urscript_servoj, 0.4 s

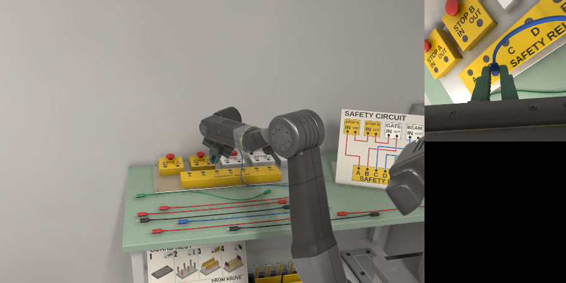R joints -24 30 68 -7 53 64, 672 175 961, 47 10 -88, -51 -78 -36, 13. Torso joints 275. Base. Camera -498 411 1575, 89 -17 -41, -18 -98 2
servoj([-0.4166, 0.5286, 1.1897, -0.1293, 0.9308, 1.1097])
rq_move(226)
set_torso([0.275])
set_base([0.000, 0.000, 0.0000])

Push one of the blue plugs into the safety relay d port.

servoj([-0.3825, 0.5150, 1.2681, -0.2548, 0.7900, 0.8951])
rq_move(254)
set_base([0.000, 0.000, 0.0006])
